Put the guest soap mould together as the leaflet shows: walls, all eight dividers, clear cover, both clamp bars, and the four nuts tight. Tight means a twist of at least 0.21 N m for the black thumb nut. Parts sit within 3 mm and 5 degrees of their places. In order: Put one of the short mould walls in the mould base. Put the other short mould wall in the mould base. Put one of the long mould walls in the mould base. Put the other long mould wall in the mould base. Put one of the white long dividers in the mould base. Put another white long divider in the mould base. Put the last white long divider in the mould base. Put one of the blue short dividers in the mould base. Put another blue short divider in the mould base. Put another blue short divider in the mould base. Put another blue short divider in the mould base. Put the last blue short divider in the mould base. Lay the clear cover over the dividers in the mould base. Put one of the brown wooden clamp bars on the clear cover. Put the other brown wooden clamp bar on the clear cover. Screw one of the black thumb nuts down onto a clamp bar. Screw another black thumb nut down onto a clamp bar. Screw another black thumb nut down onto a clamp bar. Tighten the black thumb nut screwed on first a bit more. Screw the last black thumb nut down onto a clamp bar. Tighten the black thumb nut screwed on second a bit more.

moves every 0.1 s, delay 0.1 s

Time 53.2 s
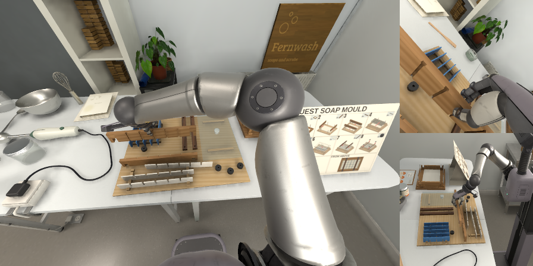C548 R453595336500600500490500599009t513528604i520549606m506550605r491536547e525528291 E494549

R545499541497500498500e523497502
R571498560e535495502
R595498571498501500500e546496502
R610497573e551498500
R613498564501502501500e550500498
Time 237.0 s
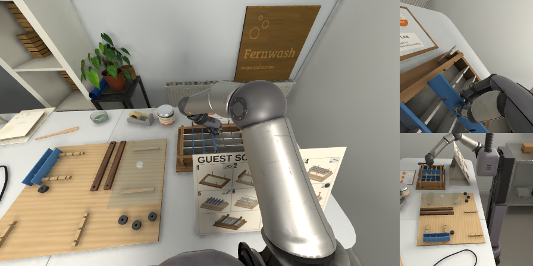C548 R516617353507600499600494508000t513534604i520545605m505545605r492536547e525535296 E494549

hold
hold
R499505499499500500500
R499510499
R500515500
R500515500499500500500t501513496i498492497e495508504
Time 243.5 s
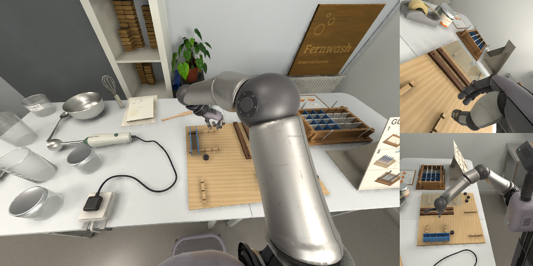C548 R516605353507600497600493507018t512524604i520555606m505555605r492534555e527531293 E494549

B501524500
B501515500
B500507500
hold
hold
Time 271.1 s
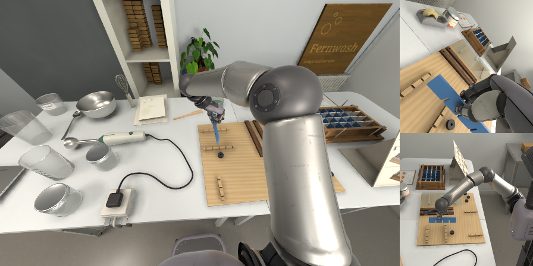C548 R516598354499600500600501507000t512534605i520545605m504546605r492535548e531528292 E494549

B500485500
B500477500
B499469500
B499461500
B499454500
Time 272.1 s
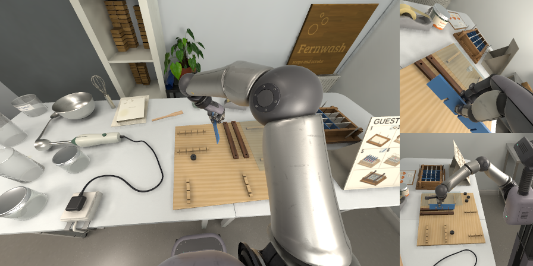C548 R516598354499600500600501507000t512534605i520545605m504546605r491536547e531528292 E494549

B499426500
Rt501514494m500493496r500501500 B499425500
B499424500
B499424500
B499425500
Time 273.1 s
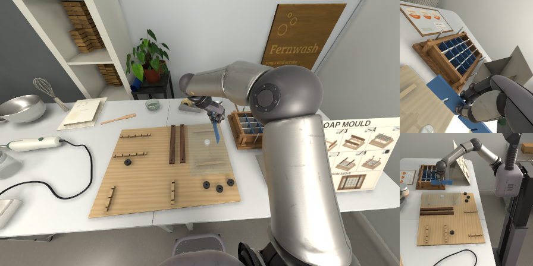C548 R516598354499600500600501507000t512534604i520545605m505546605r491537547e531528291 E494549

B499449500
B499456500
R497499499500500499500 B500463500
B500471500
B500479500
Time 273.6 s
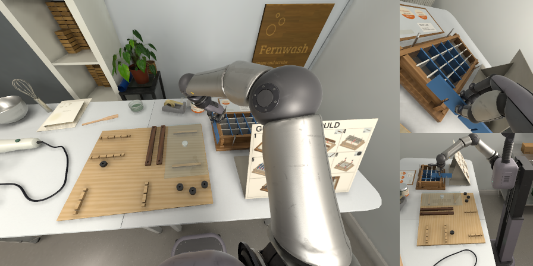C548 R515598354499600500600501507000t512534604i520545605m505546605r491537547e530528292 E494549

B500487500
R498499498 B500494500
B502493500
B506483500
B511470501
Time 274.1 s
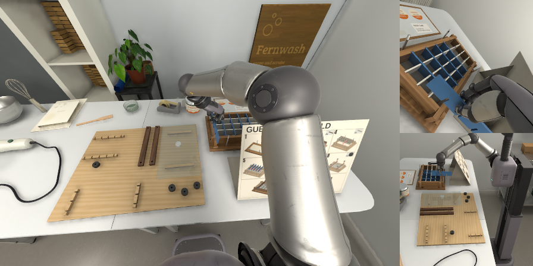C548 R516598354500600500600500508000t512534604i520545605m505546605r491537547e531528292 E494549

B515459500
B519450500
B521442500
B523438500
B524436500
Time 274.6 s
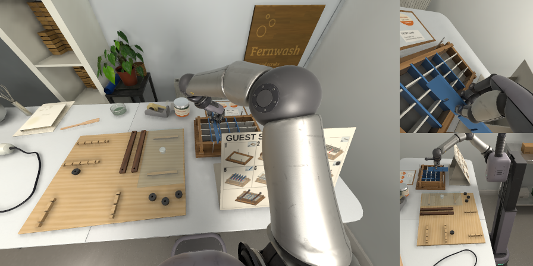C548 R516598354500600500600500507000t512534604i520545605m505546605r491537547e531528292 E494549

B524436500
B522438500
B520444500
B518452500
B515461500
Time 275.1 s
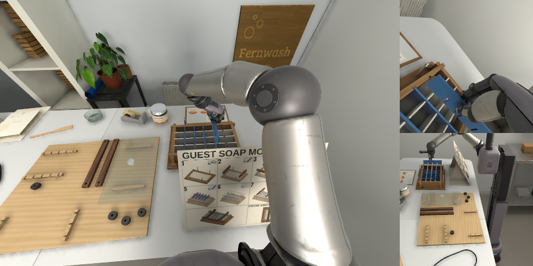C548 R516598354500600499600500507000t512534604i520545605m505546605r491537547e530528291 E494549

B510472500
B506484500
hold
hold
hold
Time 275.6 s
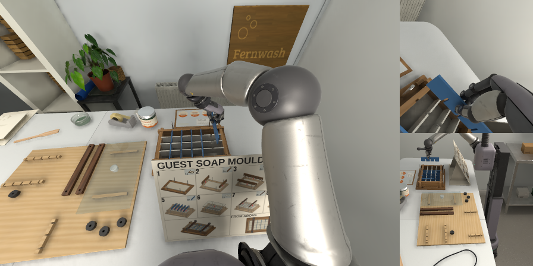C548 R515598354500600500600500507000t512534604i520545605m505546605r491537547e529528291 E494549

hold
hold
hold
hold
hold
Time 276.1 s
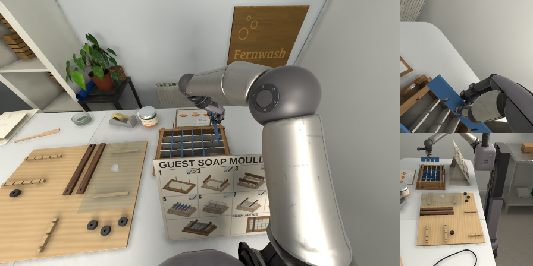C548 R516598354500600500600500507000t512534604i520545605m505546605r491537547e531528292 E494549

R494502495
R490506493
R489515493501500501500
R492522495
R496525498
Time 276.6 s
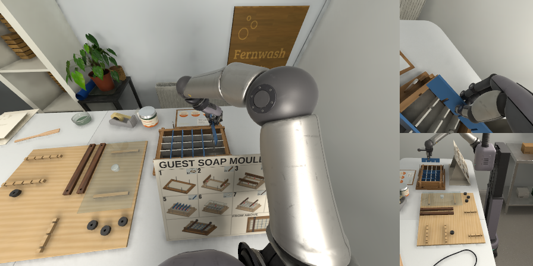C548 R513600353500600500600500507000t512534604i520545605m505546605r491537547e530528292 E494549

R498522499500500500500
R499514499
hold
R500501499t501514495i498492496m500494497
hold
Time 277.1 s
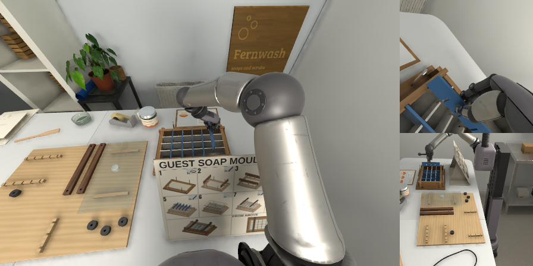C548 R512608352499600500600501507000t512534604i520545605m505546605r491537547e529531294 E494549

hold
R502504498499501498500
R505509496498502496500
R506512495497503494500
R506512496497503494500
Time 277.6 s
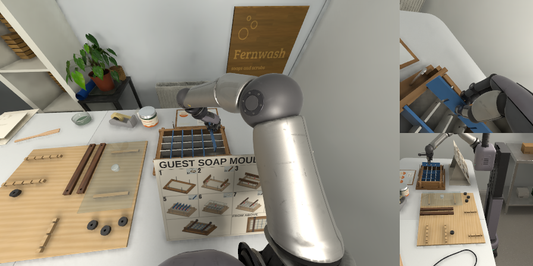C548 R513610352501600499600499506000t511533605i519545605m505546605r491537547e528532295 E494549

R504508497
hold
hold
hold
hold
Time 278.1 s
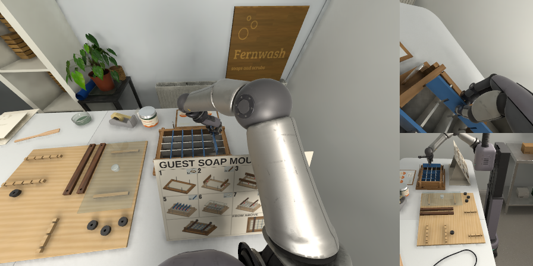C548 R515613351506600496600494504000t511533605i519545605m505546605r491537547e527534296 E494549

R500500499499501501500
R500501500498503502500
R501502500497504502500
R501503500496504502500i499493498
R500505500
R500506499499501501500
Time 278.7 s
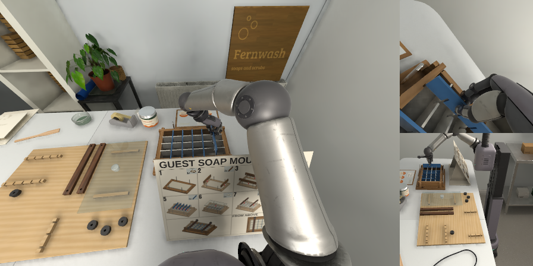C548 R516614351504600493600496500000t511534604i519545605m505546605r491537547e528536297 E494549

R499505500
R499503500
R500501500502500500500
R500501499503500500500
R500501498503500500500
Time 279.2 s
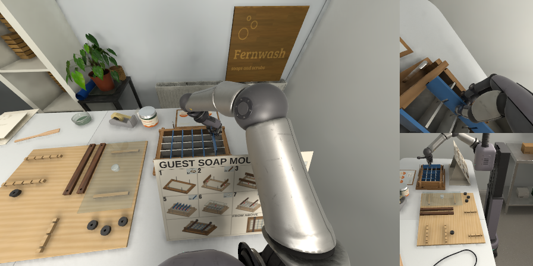C548 R516616351503600492600497500000t511534605i519545605m505546605r491537547e528537298 E494549

R500501498503500500500
R500502498
R500502498502500500500
R500502499
hold
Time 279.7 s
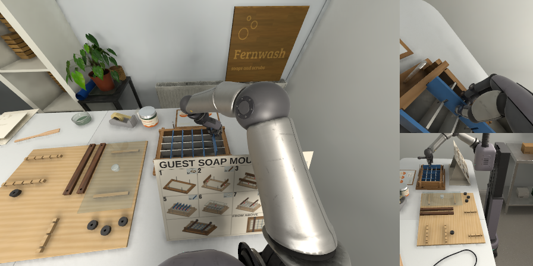C548 R516617351503600496600497499000t511534605i519545605m505546605r491537547e528537298 E494549

hold
Rt503515495
hold
R499500499
R499505499
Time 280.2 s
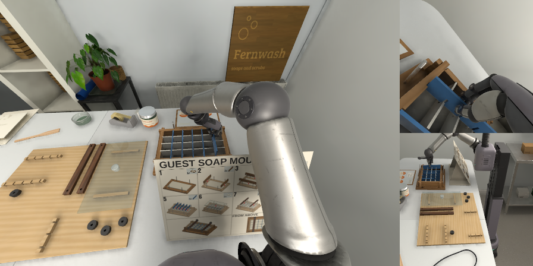C548 R516617351503600497600497499000t512534605i519545605m505546605r491537547e528537298 E494549

R499510499499500500500
R500514499
R500515499
R500514499499500500500
R499513498e496507503
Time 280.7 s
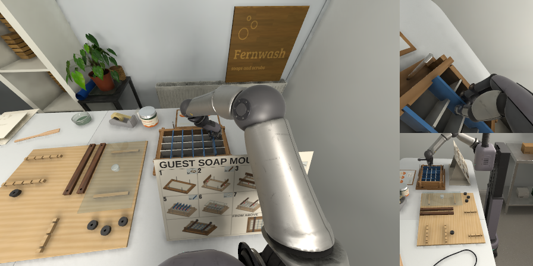C548 R516622351503600496600497500000t512534605i519545605m505546605r491537547e528539299 E494549

Re496504502
R499504499
hold
hold
R500504499499501501500
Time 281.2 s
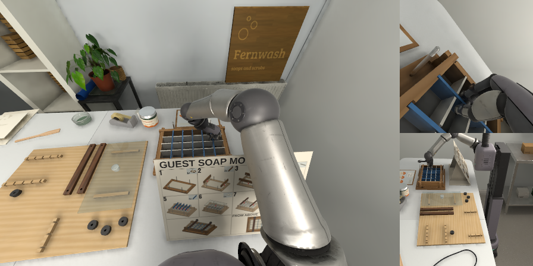C548 R516625351503600495600497500000t512534605i519545605m505546605r491537547e526541300 E494549

R500506500498501501500
R500507500
hold
hold
hold
R500500501500500500500
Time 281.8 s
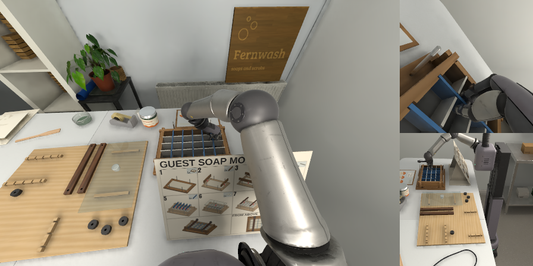C548 R516626352502600494600498499000t512534605i519545605m505546604r491537547e527542301 E494549

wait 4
R500500500
hold
hold
hold
R500503499t502512496i499494498m500495498
R499506498499500500500t501505498i500498499m500498499
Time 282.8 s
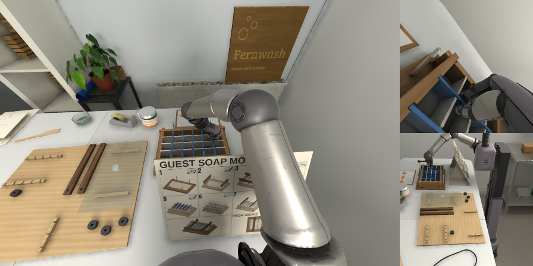C548 R516625352502600494600498499000t512534605i519545605m505546605r491537547e527542301 E494549

Rt500499500i500501500m500501500
R499504498t500498500i500502500m500502500
R499491499t500497500i500503500m500503500
R500475499t500496500i500504500m500504500
R500458499t501492500i500508500m500508501r500498503
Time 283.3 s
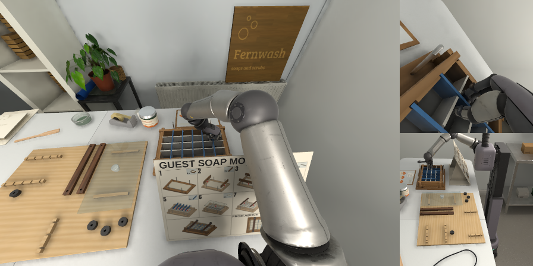C548 R516626351502600493600498499004t511531605i520547605m505548605r491537547e527542300 E494549

R500451498m500505501r500499504
R499454498r500499504
R499463499t500498500r500499505
R499477499
Rr501499504
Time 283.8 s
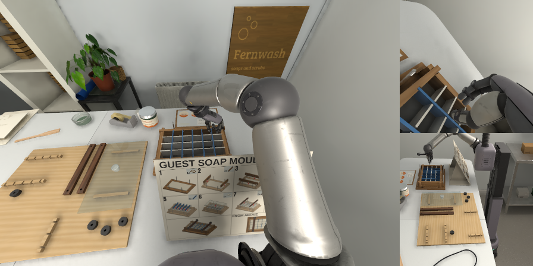C548 R516607351502600493600498499018t512524605i520555605m505554606r491534552e529534296 E494549

hold
hold
hold
B499503500
B495511500
B489524500
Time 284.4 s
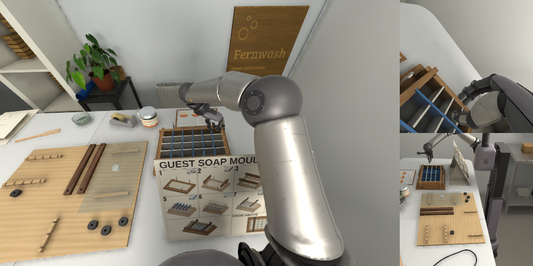C548 R516606351502600493600498499019t512523605i520555605m505554606r492534555e529533295 E494549

B483537500
B478547500
B475554500
B473558500
B472560500
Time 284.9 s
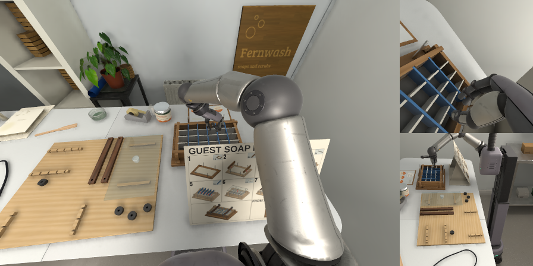C548 R515606351502600493600498499019t512523605i520555605m505554606r492534555e529533295 E494549

B473557500
B476552500
B480544500
B484534500
B490521500
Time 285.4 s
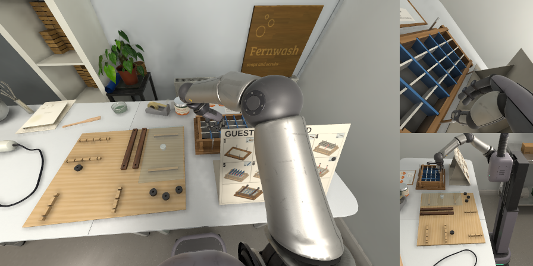C548 R516606351502600493600498499019t512523605i520555605m505554606r492534555e532533297 E494549

B496509501
hold
hold
hold
hold
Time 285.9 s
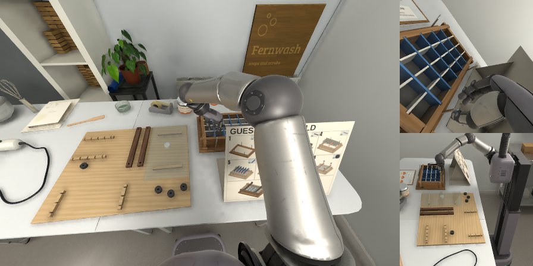C548 R516606351502600493600498499019t512523605i520555605m505554606r492534555e529533295 E494549

R497498498500499500500
R494499498500495500500
R490499498500491500500
R483499496501485501500
R477499495501481501500
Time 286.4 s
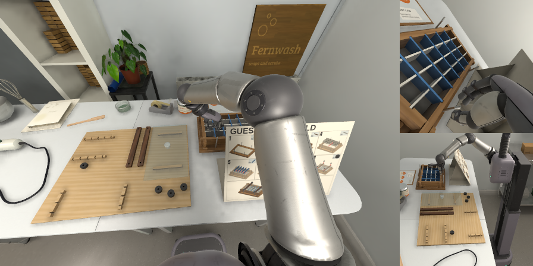C548 R514606351502600493600498505019t512523605i520555605m505554606r492534555e529532295 E494549

R474499495501478501500
R473500495500476501500
R473499496501476501500
R473499495501476501500
R473499495501476501500
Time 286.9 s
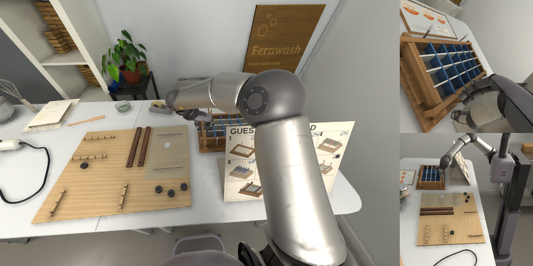C548 R503606349503600495593499537019t512523605i520555605m505554606r492534555e527529292 E494549

R473499494500476501500
R473499495500477501500
R473499496500477501500e496494494
R473499496501477501500
R473499495501476501500
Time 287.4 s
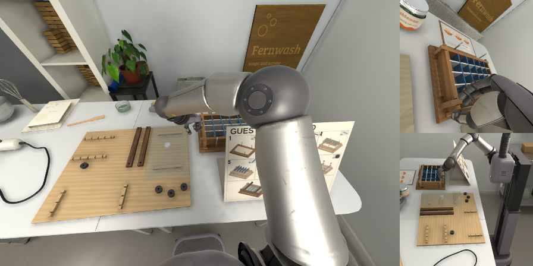C548 R492606347503600496574500567019t512523605i520555605m505554606r492534555e526527290 E494549

R474499495501476501500
R474499495501476502500
R474499495500477502500
R473500495500477502500
R473500495500476501500
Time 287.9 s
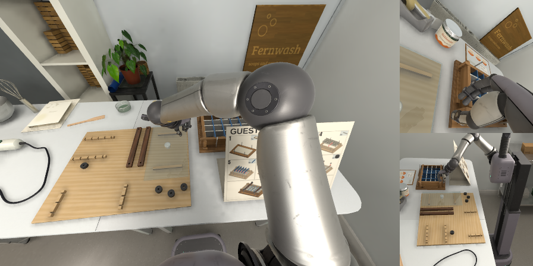C548 R480606345502600498547501589019t512523605i520555605m505554606r492534555e525526289 E494549

R473500495501476501500
R473500495501476501500
R474501495501477501500
R474505495501477501500
R476510495500479501500
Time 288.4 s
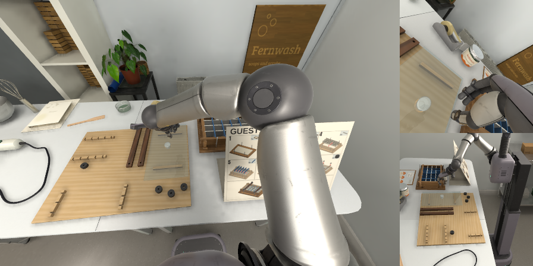C548 R469606344501600500513500599019t512523605i520555605m505554606r492534555e526526289 E494549

R480519496500482501500e494509505
R484527497500486501500
R490531498501491501500
R495530498
R498520499
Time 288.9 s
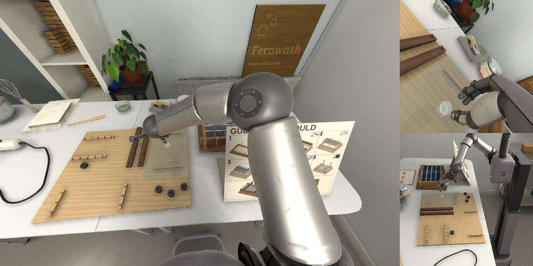C548 R462614342500600500491500600019t512523605i520555605m505554606r492534555e523530292 E494549

R500510499
hold
hold
hold
R501506502t500498500i500503500m500504500
R502513504t500489500i500511500m500512500
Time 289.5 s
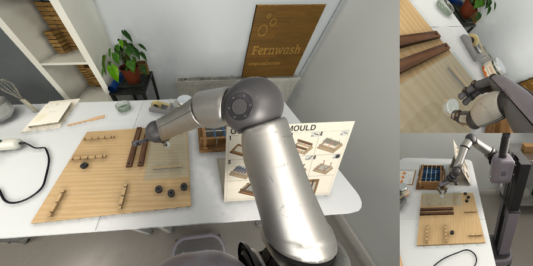C548 R461620342500600501490499599019t512523605i520555605m505554606r492534555e521532293 E494549

R502518504i500511500
R501519502
R500518500
R500516499
R500511500i500501500
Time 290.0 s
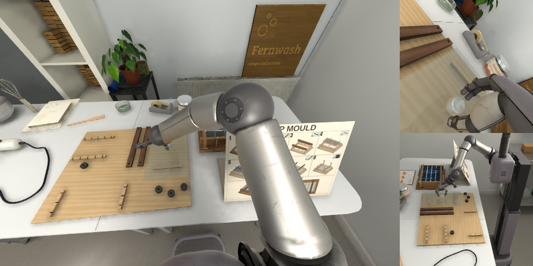C548 R462626343500600500490500599040t512513605i520566605m505566606r492534555e519536295 E494549

R500505500
hold
hold
Rt501506500i500496500m500495500
Ri500495500m500494500
Rt500506500i500495500
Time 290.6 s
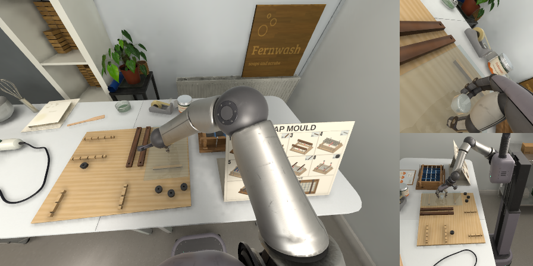C548 R462629344500600501490499599040t512513605i520566605m505565606r492534555e518537295 E494549

Rt500506500i500494500m500494500
Rt500506500i500495500m500494500
Rt500506500i500494500m500494500
Rt500502499i500499499m500499499
Rt501512496i499494498m500495497r500500499
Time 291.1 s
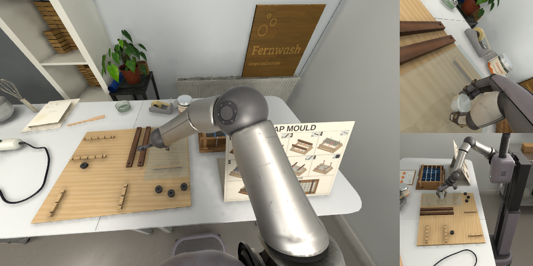C548 R462629344500600501490499599026t513520605i520559605m505557606r492534555e518537295 E494549

Rt502523492i499489497m499490495r500500497
Rt503529488i498485496m499486494
Rt503528489
Rr500500498
Rr500500498
Rr500500498
hold
Rm500488495r500500498
hold
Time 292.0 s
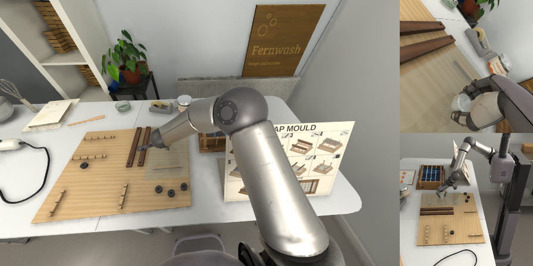C548 R462629344500600501490499599022t512523604i520558605m505556605r492534550e518537295 E494549

hold
R500497499r500501498
R500487499
R500475499
R500459499
R500448499r499501499
R502444499500502500500
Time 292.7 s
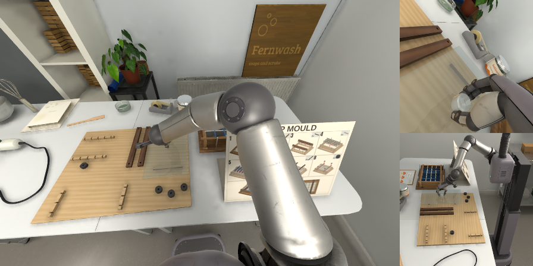C548 R462623343500600500490499600022t512523604i520558605m505556605r492535547e521534294 E494549

R505447500500506500500
R511462502500512500500
R515478505500518500500
R518491506500522500500e495495495
R520496507500523500500e493498497
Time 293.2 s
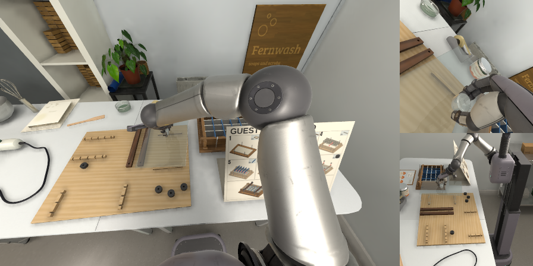C548 R465605345500600501502499600022t512523604i520558605m505556605r491536546e526527290 E494549

R520498507500523500500e493499497
R520498507500524500500
R520498507500524500500
R520498507500524499500
R520498507500524499500
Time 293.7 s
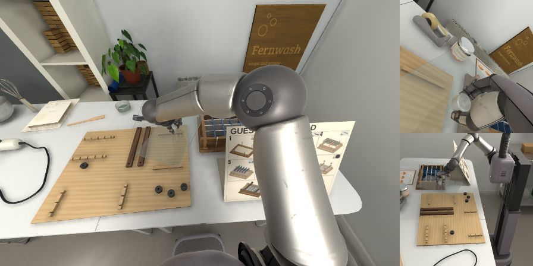C548 R473604348500600500532500595022t512523604i520558605m505556605r491536546e524527289 E494549

R520498506500523500500
R520498506500523500500
R521498506500523500500
R520498506500524499500
R520498506500524500500
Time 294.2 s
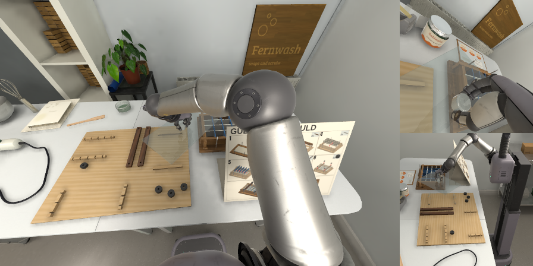C548 R482604352500600500566500575022t512523604i520559605m505556605r491536546e522529290 E494549

R520498506500524500500
R521498506501523500500
R523497507501523499500
R526498508500524499500
R531498511500524500500i498484495
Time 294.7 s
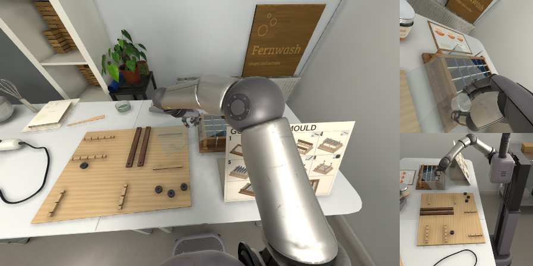C548 R492604355500600500588500548022t512523604i520559605m505556605r491536546e522533293 E494549

R536499513500524500500e507510509
R545498516500522500500e512509509
R552497518500520500500
R557497519501515499500
R557497519501510499500
